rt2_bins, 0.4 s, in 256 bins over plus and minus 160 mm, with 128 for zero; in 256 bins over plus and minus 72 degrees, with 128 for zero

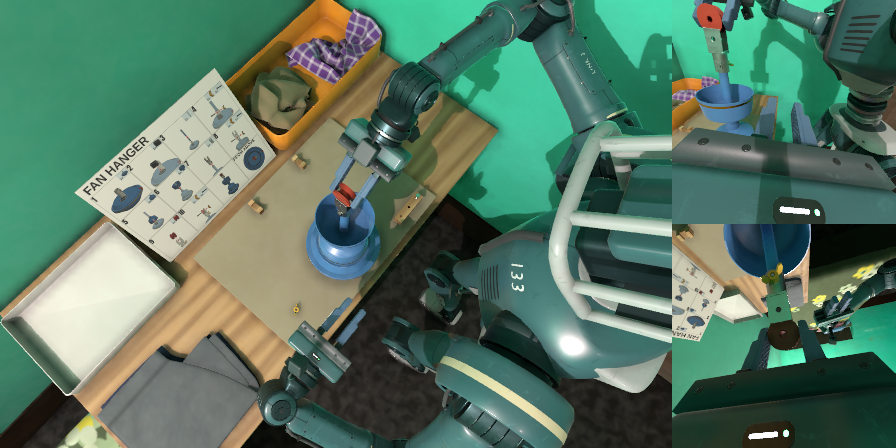R 417 67 400, 8 71 -70, -99 11 0, 39. L 293 219 305, -9 -100 0, -99 9 -13, 22. Base. Camera 280 296 1059, 17 -25 -95, -82 -58 0

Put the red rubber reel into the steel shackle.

0 128 127 126 137 127 127 255 128 128 128 128 128 128 204 128 128 128
